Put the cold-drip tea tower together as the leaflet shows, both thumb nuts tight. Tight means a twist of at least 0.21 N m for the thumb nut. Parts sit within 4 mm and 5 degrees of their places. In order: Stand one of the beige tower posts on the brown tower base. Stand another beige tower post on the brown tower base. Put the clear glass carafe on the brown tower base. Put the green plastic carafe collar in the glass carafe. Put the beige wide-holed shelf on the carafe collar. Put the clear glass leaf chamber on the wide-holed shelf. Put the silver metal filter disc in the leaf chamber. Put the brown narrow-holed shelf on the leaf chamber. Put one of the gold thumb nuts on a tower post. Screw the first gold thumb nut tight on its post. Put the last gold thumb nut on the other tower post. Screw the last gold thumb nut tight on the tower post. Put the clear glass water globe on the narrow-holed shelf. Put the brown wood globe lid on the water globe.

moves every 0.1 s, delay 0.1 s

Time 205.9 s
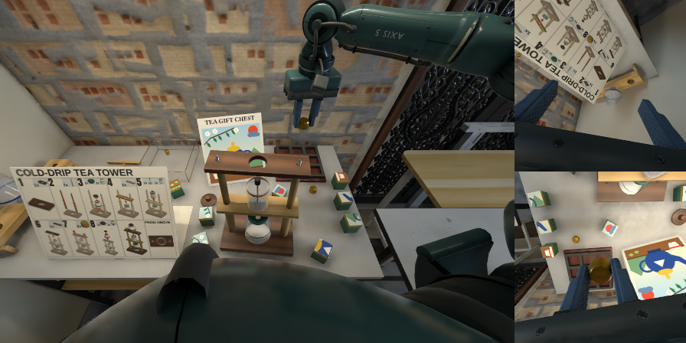C548 R526574358501600500402501482028e590523317 L378562290470588536424501435108e366535205 E485548

R480482487500483500500
R480483486500484500500
R479484486500484500500
R480485487500484500500e487490503
R479488486500484500500e486490503
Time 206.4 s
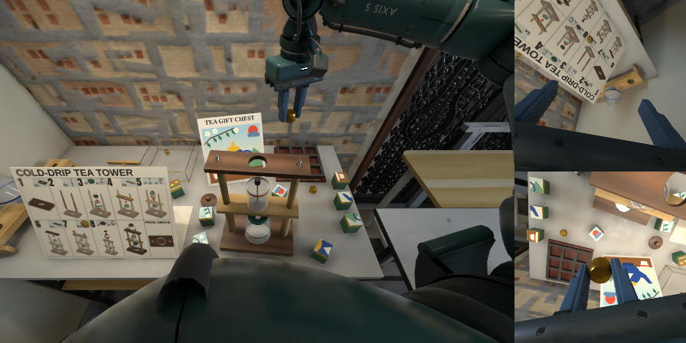C548 R515564350501600501412501452028e583519319 L378562290470588536424501435108e366535205 E485548

R476490484499484500500e485493504
R475492484499484500500e483495505
R475494484500483500500e482495505
R475496483500483500500
R474498482500484500500
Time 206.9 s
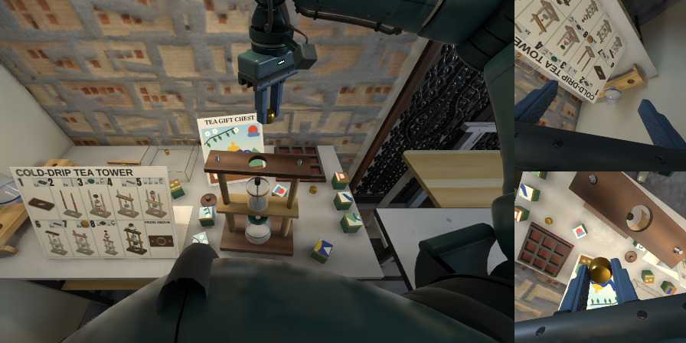C548 R502560341501600500432501427028e574515321 L378562290470588536424501435108e366535205 E485548

R473500482500484501500
R473501482500484501500
R473500482500484500500
R473499482500484500500
R475500484500486500500
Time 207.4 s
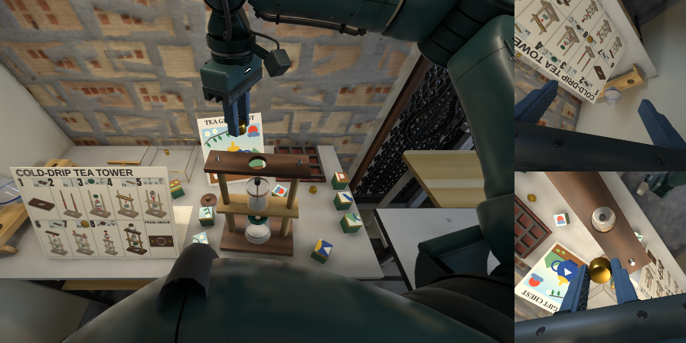C548 R487560331501600501458501409028e562514324 L378562290470588536424501435108e366535205 E485548

R479501487500488500500e481496500
R483500489500490500500
R487499491500493500500
R492500494500495501500
R495500497500497501500
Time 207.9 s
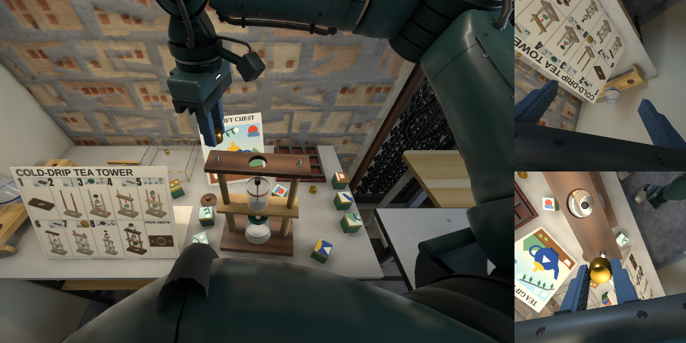C548 R477560325501600501476501403028e552513324 L378562290470588536424501435108e366535205 E485548

hold
hold
hold
R501504499
R502508499499500499500
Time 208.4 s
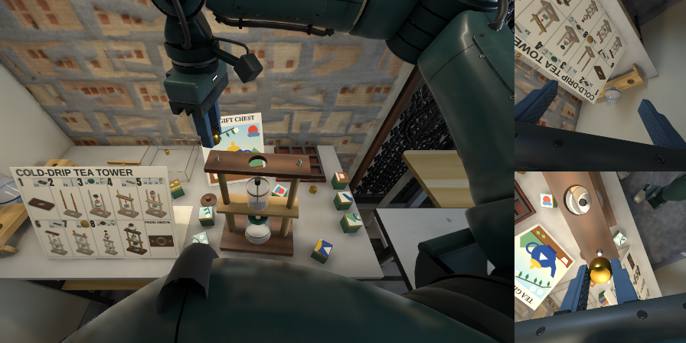C548 R476560324500600501478501402028e551513324 L378562290470588536424501435108e366535205 E485548

R502510500
R501510501
R501508500
R501506500
R500505500
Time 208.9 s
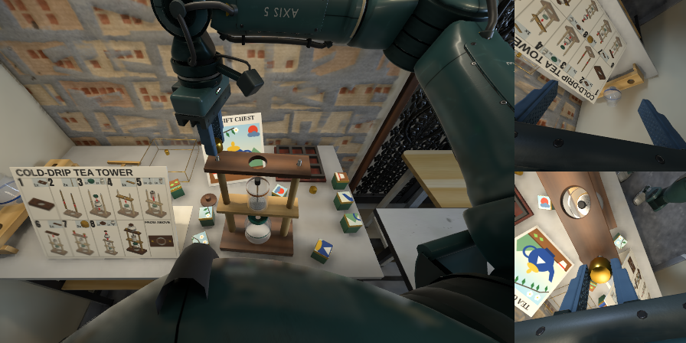C548 R477565324501600500478500402028e552515325 L378562290470588536424501435108e366535205 E485548

R500506500
R500506499
R500504500
R500502500
hold
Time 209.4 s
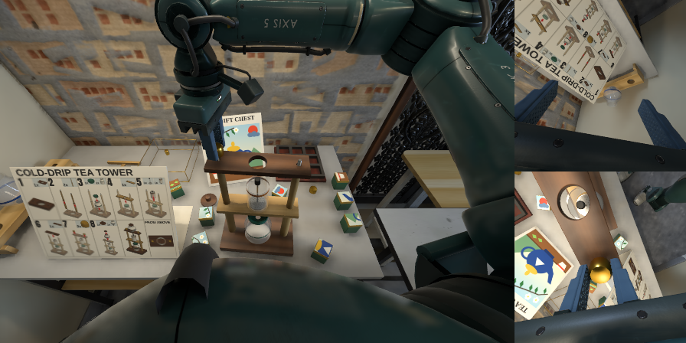C548 R477568324501600500478500402028e552517325 L378562290470588536424501435108e366535205 E485548

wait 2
R500500500
R499501500
R499502500
R500502501
R501502501
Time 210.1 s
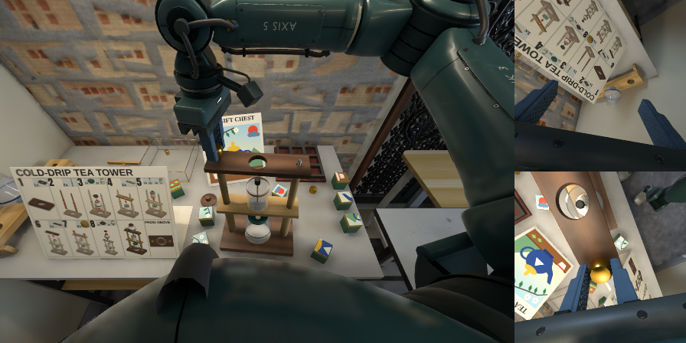C548 R477569324501600500478500402028e552517325 L378562290470588536424501435108e366535205 E485548

R501502500
hold
R500501500
R500501500
hold
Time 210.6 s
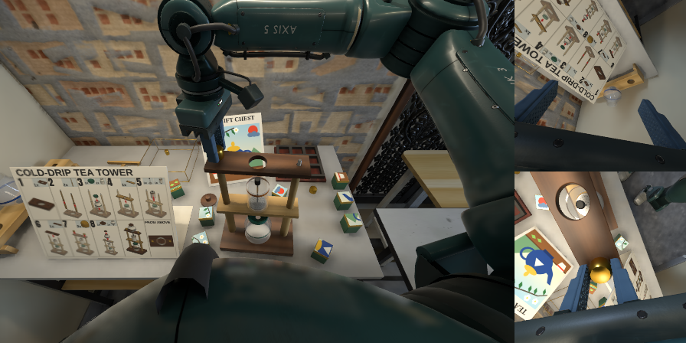C548 R477570324501600500478500402028e552518326 L378562290470588536424501435108e366535205 E485548

hold
R500500500
R500501500
R500502500
hold
R500501500
R500502500
